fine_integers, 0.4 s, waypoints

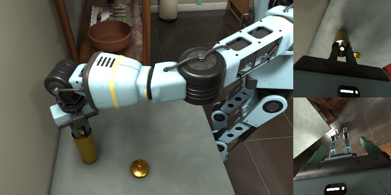R 284 -95 316, 0 0 -100, 0 -100 0, 110. L 534 557 142, 0 0 -100, -72 -70 0, 22. Base. Camera 242 900 711, 18 -67 -72, -96 -27 0
28366,-9482,31638,31416,1,15,11000,53410,55693,14234,-28886,12251,49,2174,0,0,0

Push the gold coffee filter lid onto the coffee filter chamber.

28371,-9484,31630,31415,0,11,11000,52899,55675,16318,-28885,12241,26,2174,-9,-5,3
